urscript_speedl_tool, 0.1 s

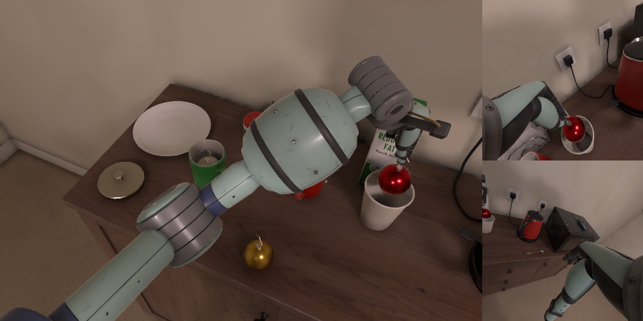R 197 301 -106, 0 100 0, 95 0 33, 96, tips 15 -12 123, 21 106 124, 4 106 125, -13 107 122. L 270 498 422, 13 99 -11, -64 -1 -77, 0, tips 15 -43 124, 17 -53 125, 6 -45 67, -10 -42 59. Camera 1561, -2 77 64, 100 2 0

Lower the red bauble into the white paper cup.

speedl(in_tool([0.000, 0.000, 0.000, 0.00, 0.00, 0.00]), a=5) # right
rq_move(0) # right
set_thumb([0.000, 0.000, 0.000]) # right
set_index([0.000, 0.000, 0.000]) # right
set_middle([0.000, 0.000, 0.000]) # right
set_ring([0.000, 0.000, 0.000]) # right
speedl(in_tool([-0.018, -0.003, 0.139, 0.00, 0.00, 0.00]), a=5) # left
rq_move(255) # left
set_thumb([0.000, 0.000, 0.000]) # left
set_index([0.000, 0.000, 0.000]) # left
set_middle([0.000, 0.000, 0.000]) # left
set_ring([0.000, 0.000, 0.000]) # left
